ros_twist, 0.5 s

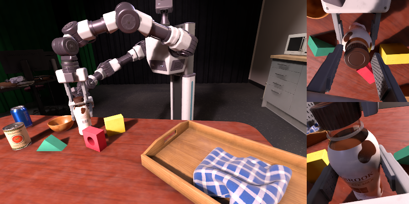R 661 118 98, 18 96 -23, 98 -19 0, 64. L 656 102 173, 0 0 -100, -90 44 0, 52. Camera 719 794 373, -52 -77 -35, -82 58 -5

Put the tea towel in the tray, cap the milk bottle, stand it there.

right_twist: {linear: {x: 0.000, y: 0.000, z: 0.000}, angular: {x: 0.00, y: 0.00, z: 0.00}}
right_gripper: {position: 0.042}
left_twist: {linear: {x: 0.002, y: -0.001, z: 0.001}, angular: {x: 0.00, y: 0.00, z: 1.99}}
left_gripper: {position: 0.052}
